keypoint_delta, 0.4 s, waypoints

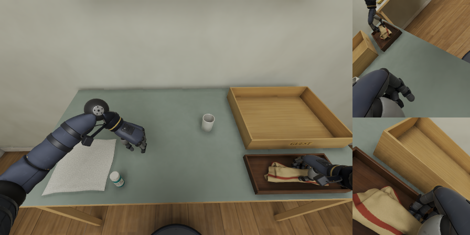R 504 618 240, 0 100 -1, -2 1 100, 26, tips 15 26 124, 21 68 126, 4 66 125, -13 63 122, -28 64 109. L -159 547 306, 0 100 0, -98 0 22, 17, tips 15 -24 124, 15 -69 126, 6 -44 74, -10 -41 66, -21 -39 60. Base. Head 0 49. Camera 674, 0 75 66, 100 0 0

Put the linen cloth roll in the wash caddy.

R497514516502499514503499486t500508498i500494499m500499500r500499499l500501500 L500500501496499500505499499t500500500i500500500m500500500l500500500 B500500500
